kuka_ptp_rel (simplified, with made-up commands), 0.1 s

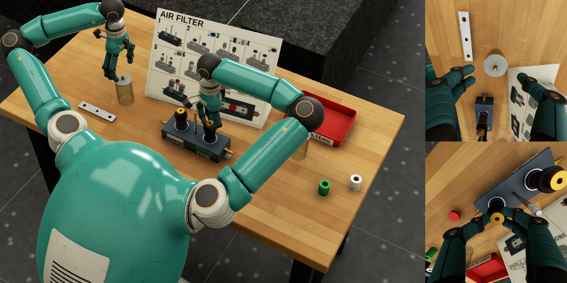R joints 138 56 -79 116 115 -89 32, 394 -46 966, 0 0 -100, 53 85 0, 18, tips 0 -18 145, 12 16 146, -12 17 146. L joints 121 95 -67 114 -67 102 50, 436 307 988, 0 -1 -100, 100 0 0, 74, tips 0 46 145, 12 -45 146, -12 -45 146. Torso joints 355. Base. Camera -653 -660 2337, 55 32 -77, 50 -86 0

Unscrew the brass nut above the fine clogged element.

R: GRIP(23.2)
R: SET_thumb({thumb_x 0.0, thumb_y -2.1, thumb_z 0.1})
R: SET_index({index_x 0.0, index_y 2.0, index_z 0.1})
R: SET_middle({middle_x 0.0, middle_y 1.0, middle_z 0.0})
L: GRIP(74.7)
